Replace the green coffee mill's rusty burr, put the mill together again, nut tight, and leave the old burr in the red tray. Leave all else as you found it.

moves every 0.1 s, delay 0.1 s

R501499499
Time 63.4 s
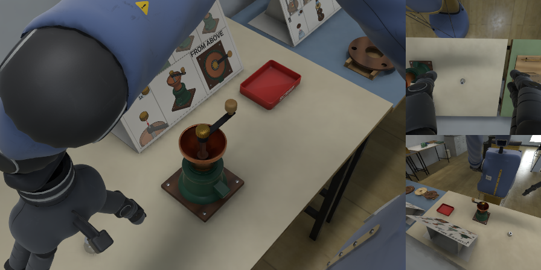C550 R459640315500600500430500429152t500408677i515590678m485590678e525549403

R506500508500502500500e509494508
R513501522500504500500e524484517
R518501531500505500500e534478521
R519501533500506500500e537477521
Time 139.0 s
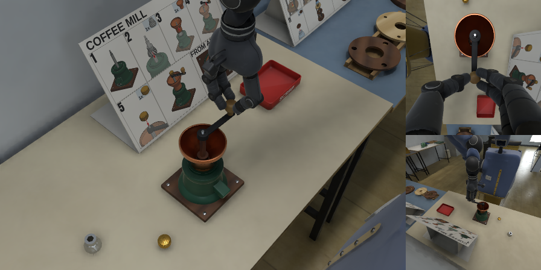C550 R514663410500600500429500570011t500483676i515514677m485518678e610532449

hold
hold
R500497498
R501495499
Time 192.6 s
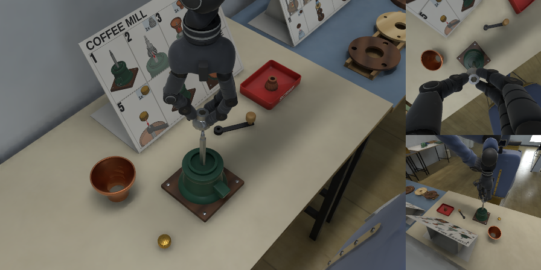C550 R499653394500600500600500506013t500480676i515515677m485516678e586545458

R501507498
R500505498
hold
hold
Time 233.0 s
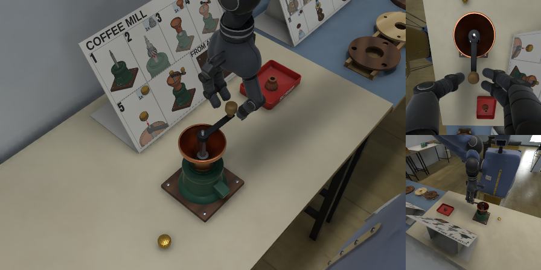C550 R514665410500600500429500570039t500468677i515530678m485530678e605546465

hold
hold
hold
hold
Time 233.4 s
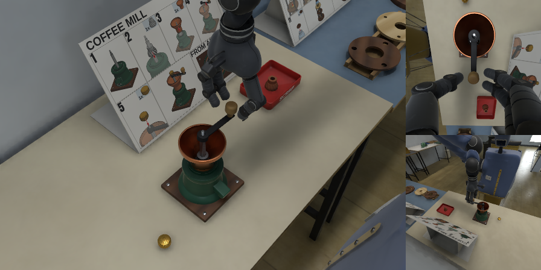C550 R514665410500600500429500570042t500467677i515532678m485531678e605546465

hold
hold
R500494499
R500489499
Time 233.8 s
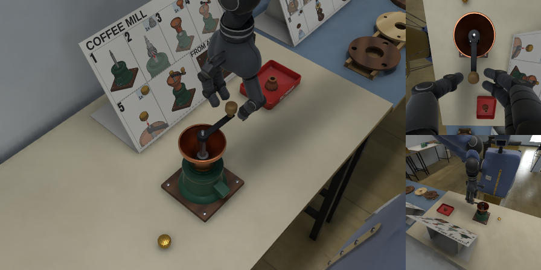C550 R514665410500600500429500570042t500467677i515532678m485531678e605546465

R500484498
R500481498e509492493
R499479496
R497479492
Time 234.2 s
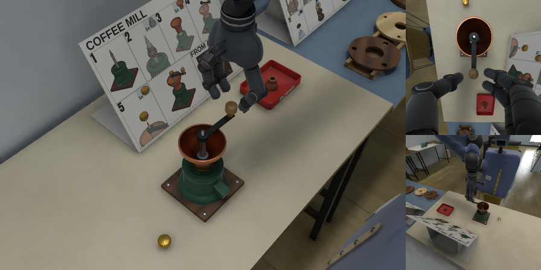C550 R514659410500600500429500570042t500467677i515532678m485531678e608544463

R491484485
R486491477
R482497472
R480499469e472494487
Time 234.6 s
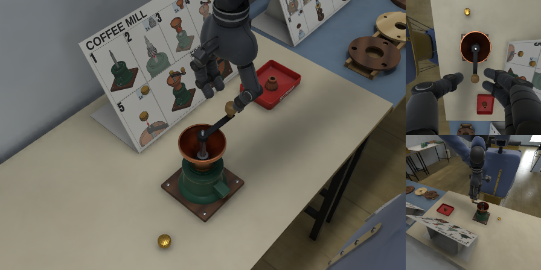C550 R510652405500600500429500570042t500467677i515532678m485531678e605540459

R478501466e469494485
R477501463
R477501463
R478501463
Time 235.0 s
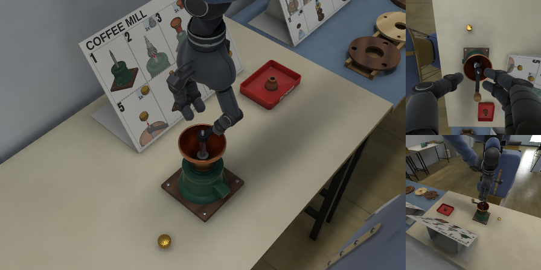C550 R499653388501600500429500570042t500467677i515532678m485531678e590537451

R477500463e468498482
R476500463e468497479
R477501463
R477504463
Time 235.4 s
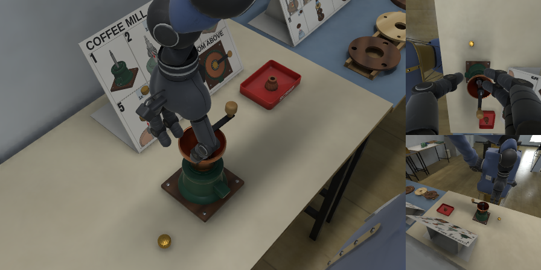C550 R491653375501600500429500570042t500467677i515532678m485531678e574535441

R477512466500499501500
R480520470
R486530478
R493538487499499501500
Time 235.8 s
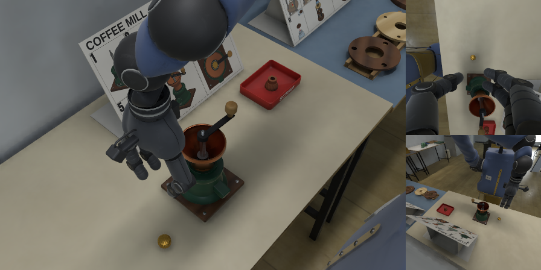C550 R480660359500600501428500570042t500467677i515532678m485531678e558538432

R497541494e476520505
R499542498500499501500e478520504
R500540499500499501500e479521506
R501539499e480522507
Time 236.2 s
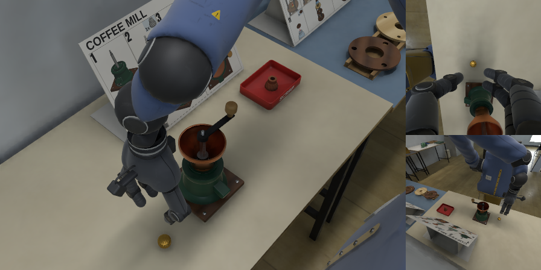C550 R478679357500600500427500569042t500467677i515532678m485531678e547546432

R501537500500499500500
R501534500
R501530500
R501527499
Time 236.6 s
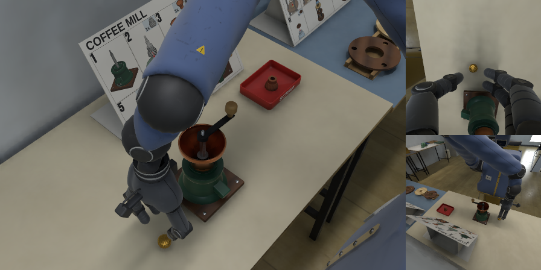C550 R479693357501600500427500568042t500467677i515532678m485531678e538555434

R501524499
R500521498
R500518498
R500515499e493508500
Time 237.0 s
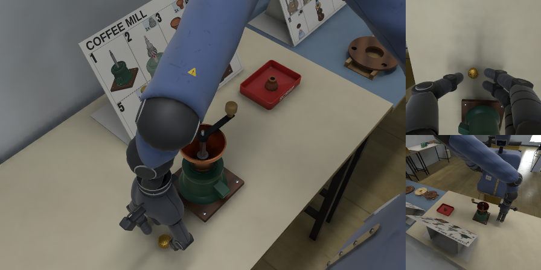C550 R479706357500600500427500568042t500467677i515532678m485531678e532562435

R501512500
R501508499
R500504499
hold
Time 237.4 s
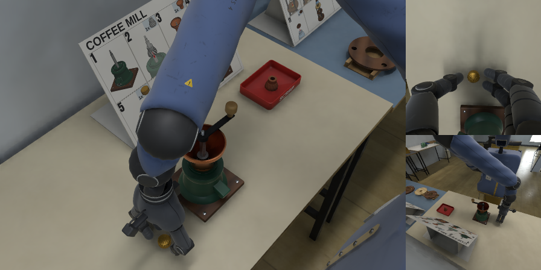C550 R479711357500600500427500568042t500467677i515532678m485531678e529565434

hold
hold
R500500498t500505500i500495500m500495500
R500501497
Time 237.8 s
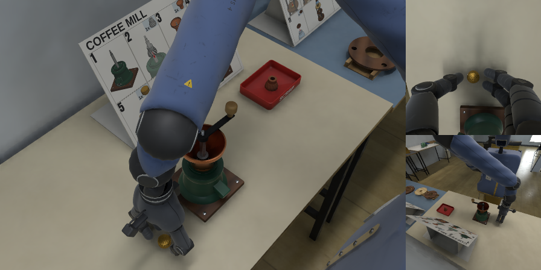C550 R479711357500600500427500568042t500467677i515532678m485531678e529565434

R500502497t500502500i500498500m500499500
R500502498t500509497i500493498m500493498
Rt500504499i500497499m500497499
R501501499t500508498i500494499m500494499
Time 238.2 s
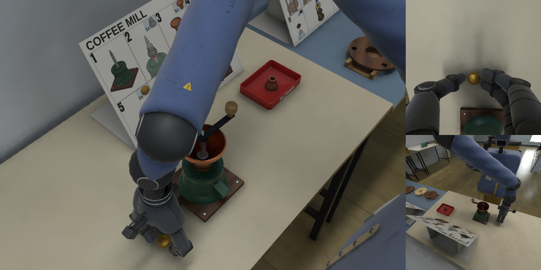C550 R479712357500600500427500568028t500475675i515525677m485525677e528566434

Rt500496501i500502501m500502501
hold
Rt500495502
hold
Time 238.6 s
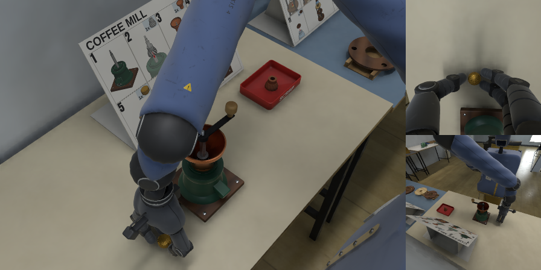C550 R479712357500600500427500568028t500474676i515525678m485525677e528566434

hold
hold
R500500499
hold
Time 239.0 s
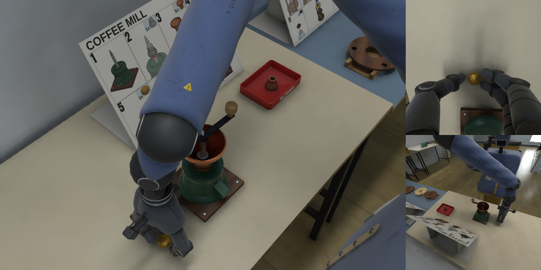C550 R479712357500600500427500568031t500472677i515526678m485526678e528566434

hold
Rt500505500i500496500m500496500
hold
Rt500505500i500496500m500496500
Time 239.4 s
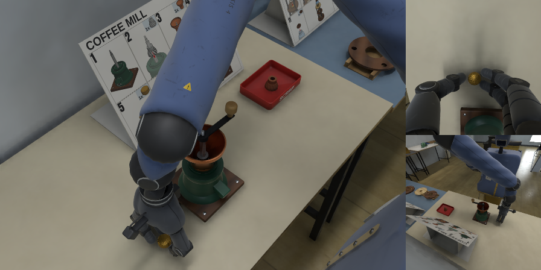C550 R479712357500600500427500568028t500474677i515524678m485524678e528566434

Rt500505500i500496500m500496500
Rt500505500i500496500m500496500
Rt500506500i500496500m500496500
Rt500500499i500496500m500501500
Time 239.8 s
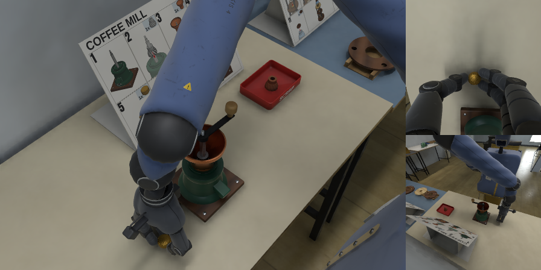C550 R479712357500600500427500568020t500478677i515520678m485521678e528566434

Rt500500499i500495500
Rt500506498i500498499m500496499
Rt500511497i500496498m500492498
Rt500515495i500493497m500490497
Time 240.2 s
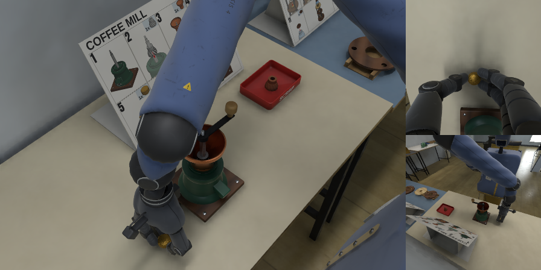C550 R479712357500600500427500568019t500478677i515518678m485521678e528566434

hold
Rt500512496i500492497m500490497
hold
hold
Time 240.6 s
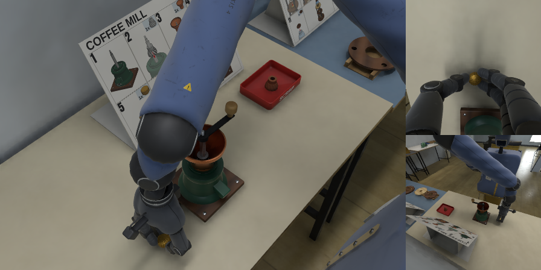C550 R479712357500600500427500568016t500481676i515518678m485520678e528566434

R500498499
R500496499
R500493499
R500491499
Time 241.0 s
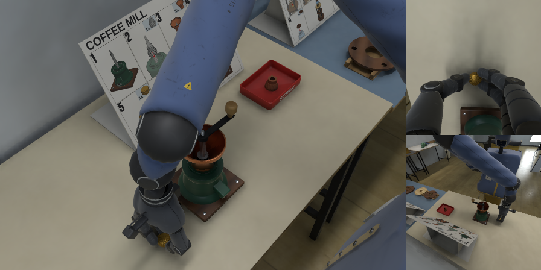C550 R479712357500600500427500568016t500481676i515518678m485521678e528566434

R500490499
R500489498
R500492498
hold
